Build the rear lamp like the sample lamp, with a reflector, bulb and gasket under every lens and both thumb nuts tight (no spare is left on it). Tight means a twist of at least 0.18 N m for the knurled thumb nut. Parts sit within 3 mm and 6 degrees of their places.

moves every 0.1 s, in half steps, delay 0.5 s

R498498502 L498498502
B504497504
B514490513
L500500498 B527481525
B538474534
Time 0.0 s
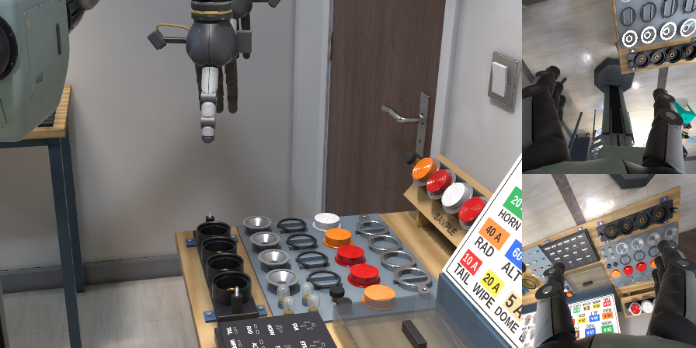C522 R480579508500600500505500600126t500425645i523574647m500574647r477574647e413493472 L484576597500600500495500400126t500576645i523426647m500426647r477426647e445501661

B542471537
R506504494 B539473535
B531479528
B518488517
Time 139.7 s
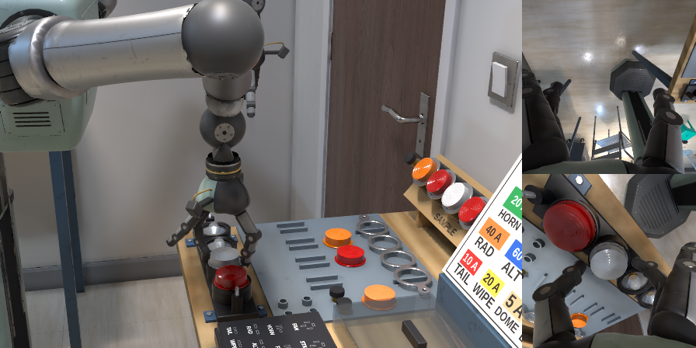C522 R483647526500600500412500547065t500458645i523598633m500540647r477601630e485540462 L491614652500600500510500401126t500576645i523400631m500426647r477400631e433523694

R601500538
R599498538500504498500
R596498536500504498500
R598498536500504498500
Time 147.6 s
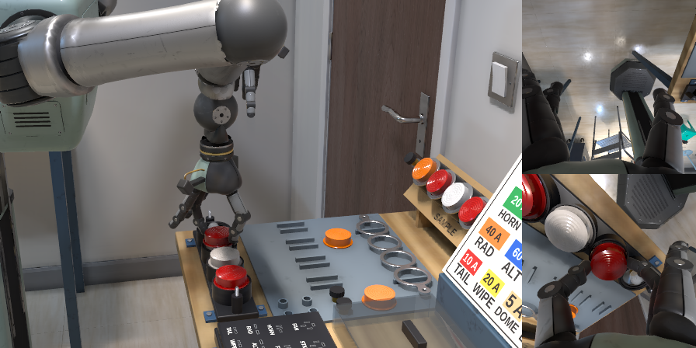C522 R479646543500600500416500555047t500466645i523588640m500531646r477592638e493541479 L491614652500600500510500401126t500576645i523400631m500426647r477400631e433523694

R498500498t500504499i500504497m500494499r500501499
Rt500501500i500502499m500498500r500501500
Rt500499500i500501500m500501500
Rr500501499
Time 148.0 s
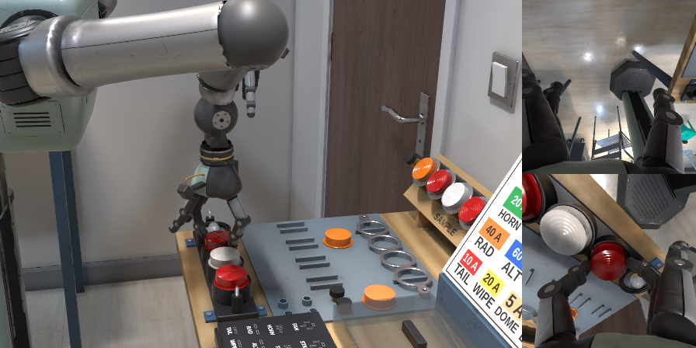C522 R479647543500600500416500555046t500466645i523588640m500531646r477592638e493542479 L491614652500600500510500401126t500576645i523400631m500426647r477400631e433523694

Rt500499500m500501500
Rt500498500m500502500r500499501
Rt500496500m500503500
Rt500493500i500505496m500507500r500503498
Rt500493500i500510493m500508500r500507495
Ri500508494r500506495
Ri500513490r500505496
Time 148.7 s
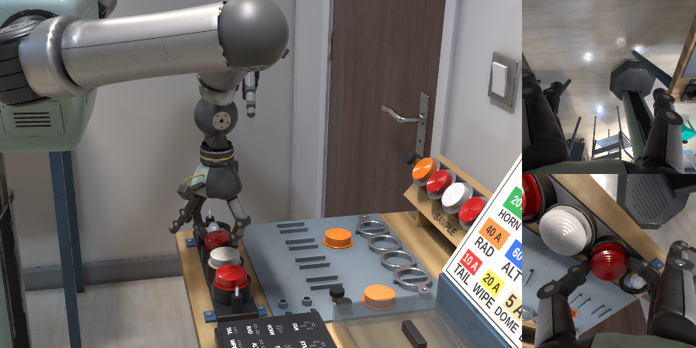C522 R479647543500600500416500555049t500465645i523587641m500532647r477592638e493542479 L491614652500600500510500401126t500576645i523400631m500426647r477400631e433523694

Ri500509493r500504497
R500496500
R512474505i500504496r500504496
R529450512i500503497r500504496
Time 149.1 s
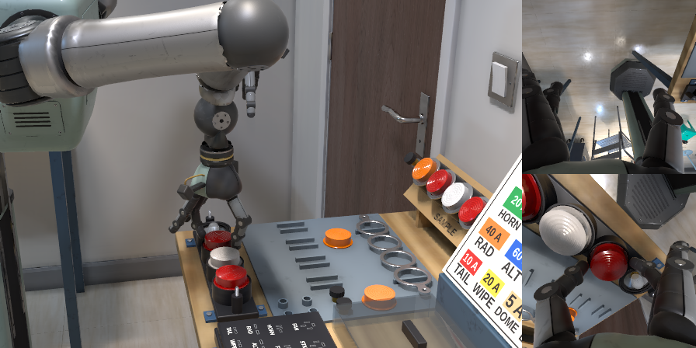C522 R479647543500600500416500555063t500459645i523592638m500539647r477596635e493542479 L491614652500600500510500401126t500576645i523400631m500426647r477400631e433523694

R558456524
R586480533e504484526
R602494536
R603500538
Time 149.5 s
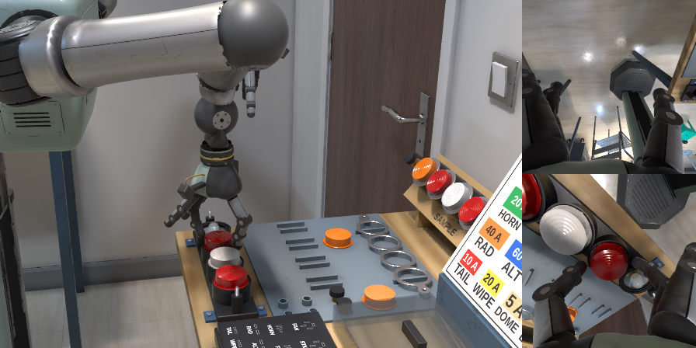C522 R480645543500600500416500554065t500458645i523600631m500541646r477599633e493541479 L491614652500600500510500401126t500576645i523400631m500426647r477400631e433523694

R599500540
R597498540
R599498540e510504567
R599500538
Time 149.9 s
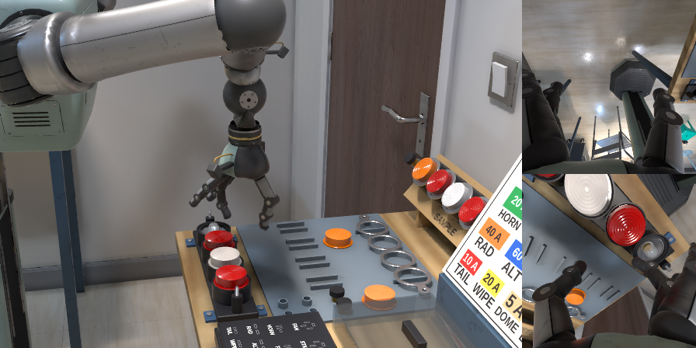C522 R497639550500600500416500554065t500458645i523602629m500541646r477598633e493537483 L491614652500600500510500401126t500576645i523400631m500426647r477400631e434523694

R594508536
R582522529
R553538517500500498500
R524550504
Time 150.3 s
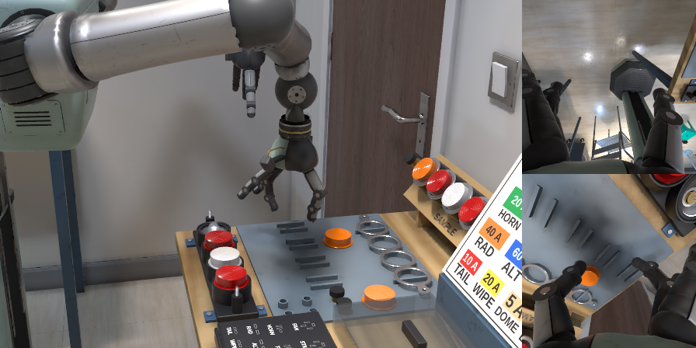C522 R519640559499600500416500555065t500458645i523603629m500541646r477598633e496538495 L491614652500600500510500401126t500576645i523400631m500426647r477400631e433523694

R504536500
R498512496
hold
hold
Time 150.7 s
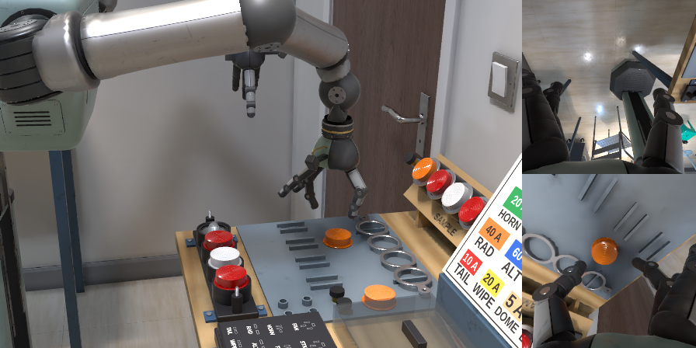C522 R536645566499600500416500554065t500458645i523603629m500541646r477598633e497543509 L491614652500600500510500401126t500576645i523400631m500426647r477400631e433523694

R498514498
R498530498
R498530498
R498520498
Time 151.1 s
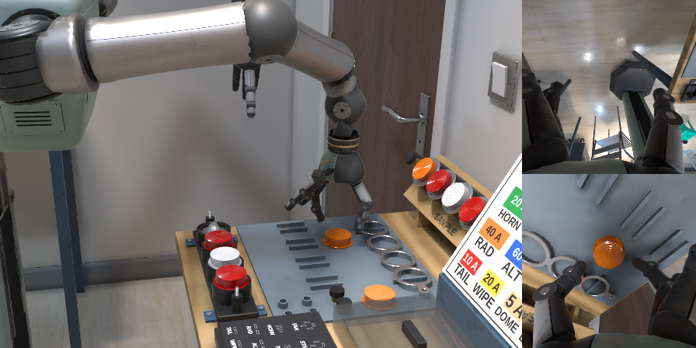C522 R537650566500600500416500554065t500458645i523603629m500541646r477598633e498546510 L491614652500600500510500400126t500576645i523400631m500426647r477400631e433523694

R496510496
R496506496
R498504496
R498504498
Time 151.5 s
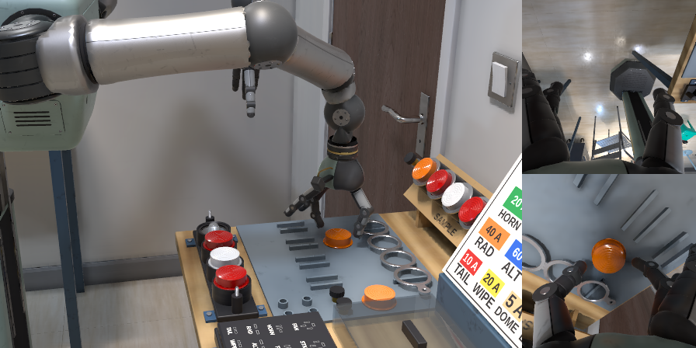C522 R537654566500600500416500554065t500458645i523603629m500541646r477598633e498550511 L491614652500600500510500401126t500576645i523400631m500426647r477400631e433523694

hold
hold
hold
Rt500503500m500496500r500505496
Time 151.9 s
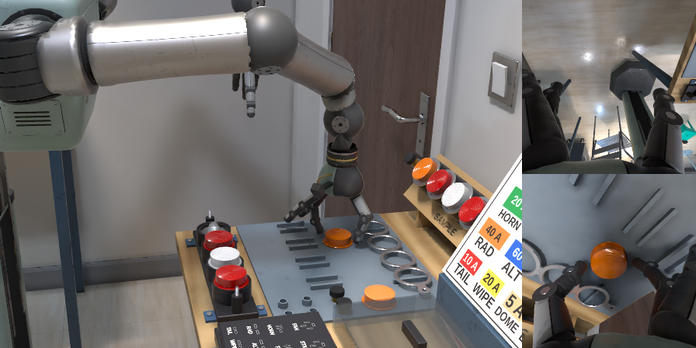C522 R537657566500600500416500554065t500458645i523603629m500541646r477598633e498551511 L491614652500600500510500401126t500576645i523400631m500426647r477400631e433523694

Rt500505500m500495500
Rm500495500
Rt500505500m500495500
Rt500505500m500495500
Rt500505500m500495500
Rt500505500m500495500
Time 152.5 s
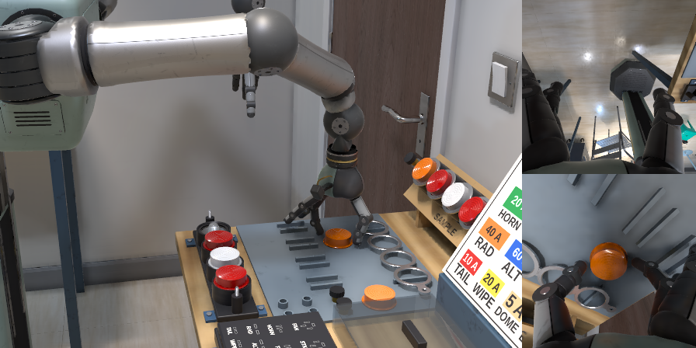C522 R537657566500600500416500554061t500459645i523603629m500538647r477600632e498551511 L491614652500600500510500401126t500576645i523400631m500426647r477400631e433523694

Rt500505500m500495500
Rt500501500m500498500
Rt500504499i500496504m500493498r500499501
Ri500494505r500496503
Rt500505499m500492499r500495504
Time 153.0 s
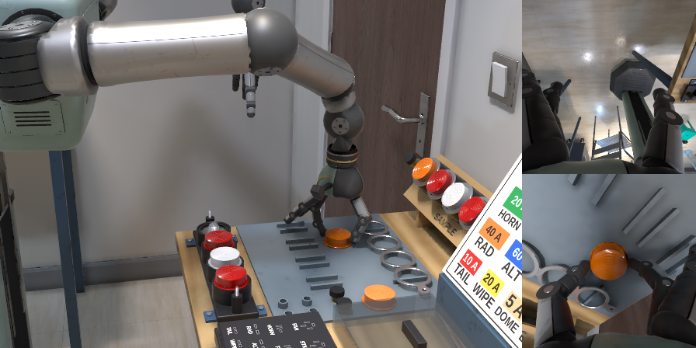C522 R537657566500600500416500554049t500465645i523603629m500532647r477602630e498551511 L491614652500600500510500401126t500576645i523400631m500426647r477400631e433523694

Ri500494505r500495504
Ri500494505r500494505
Ri500493505r500494505
Ri500497502r500496503
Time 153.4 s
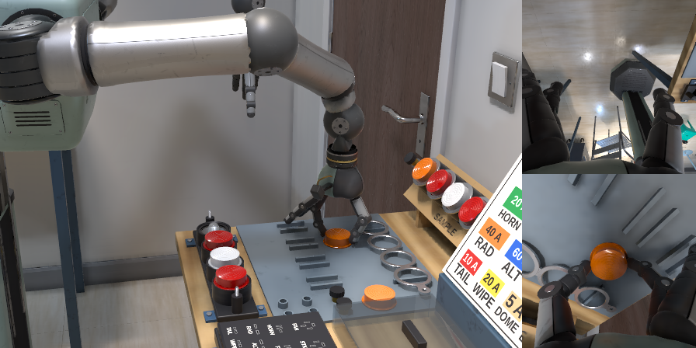C522 R537657566500600500416500554047t500466645i523600631m500531646r477600631e498551511 L491614652500600500510500401126t500576645i523400631m500426647r477400631e433523694

Rr500499500
R498482496i500499500r500501499
R496456496
R496436498i500497502e496458496
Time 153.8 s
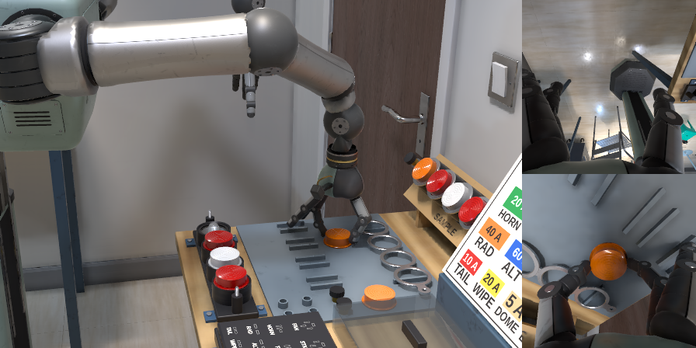C522 R537657566500600500416500554047t500466645i523593637m500531647r477594637e498551511 L491614652500600500510500401126t500576645i523400631m500426647r477400631e433523694

R494430500i500496502
R482436499
R459450493
R433466488
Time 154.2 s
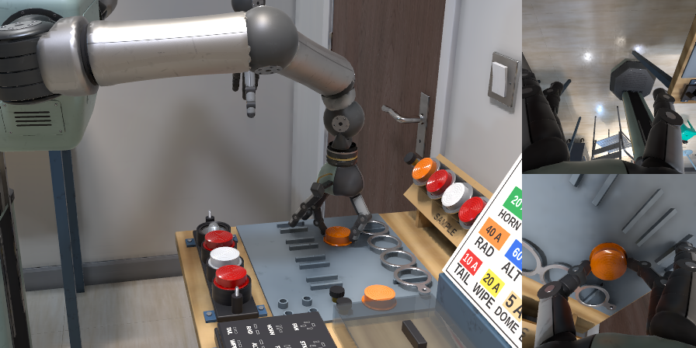C522 R537653565500600500416500554047t500466645i523590639m500531647r477590640e498549510 L491614652500600500510500401126t500576645i523400631m500426647r477400631e433523694

R411482488
R399494488e496490464
R395496489e494492470
R395496489e496496474
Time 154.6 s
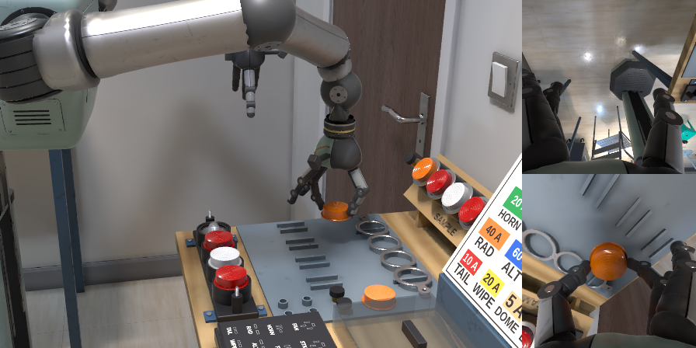C522 R533640566500600500416500554047t500466645i523586641m500531647r477590639e497540506 L491614652500600500510500401126t500576645i523400631m500426647r477400631e434522694

R395498489e499500482
R395500489e499500488
R395498489e500502496
R401500488e500502502
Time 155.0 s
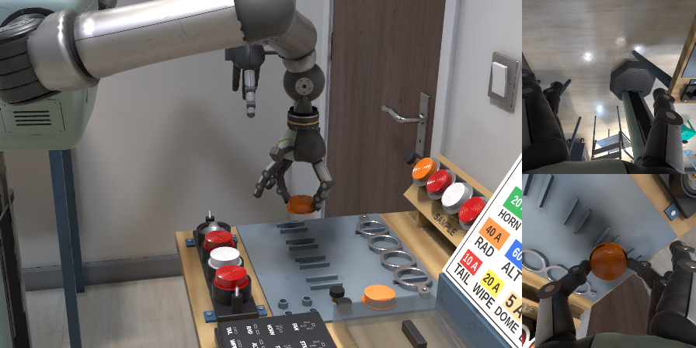C522 R513638563501600500416501554047t500466645i523586641m500531647r477590639e495537497 L491614652500600500510500401126t500576645i523400631m500426647r477400631e433523694

R413508489e502506508
R433516492
R464524494
R484526497
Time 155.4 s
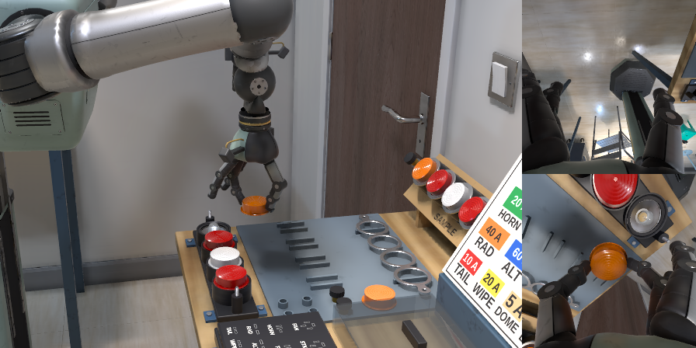C522 R490637561501600500416501554046t500466645i523586641m500531647r477590639e495536494 L491614652500600500510500401126t500576645i523400631m500426647r477400631e433523694

R494518498
R498512498
R498508496
hold
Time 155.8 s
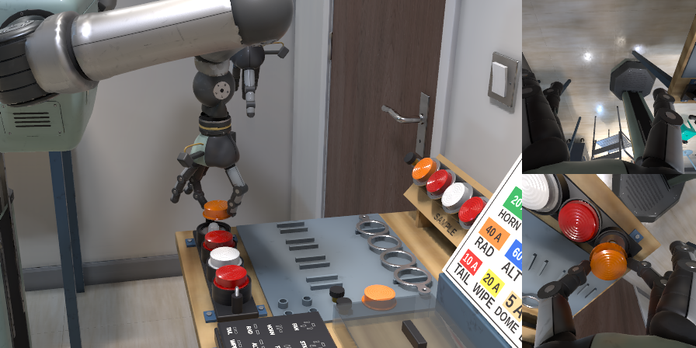C522 R476641560501600500416501554046t500466645i523586641m500531647r477590639e496539497 L491614652500600500510500401126t500576645i523400631m500426647r477400631e433523694

R498500498
hold
hold
hold
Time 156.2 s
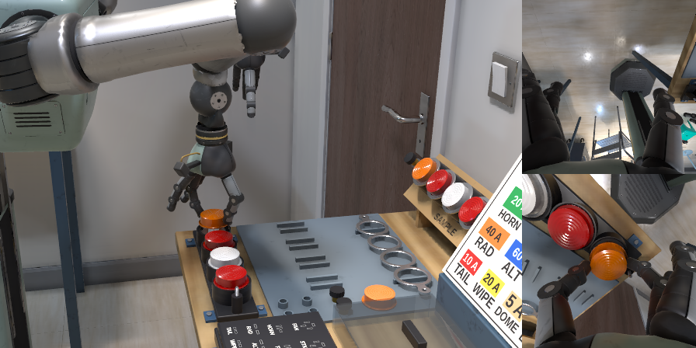C522 R475644560500600500416500554046t500466645i523586641m500531647r477590639e497541497 L491614652500600500510500401126t500576645i523400631m500426647r477400631e433523694

R498500496
R498506496
R498508498
R498508500
R498508498
R498508498
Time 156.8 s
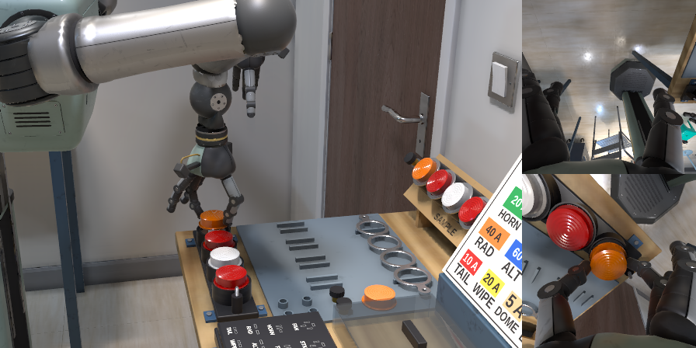C522 R475644560500600500416500554046t500466645i523586641m500531647r477590639e497541497 L491614652500600500510500401126t500576645i523400631m500426647r477400631e433523694

R498506498
hold
hold
Rt500504500m500495499r500503498
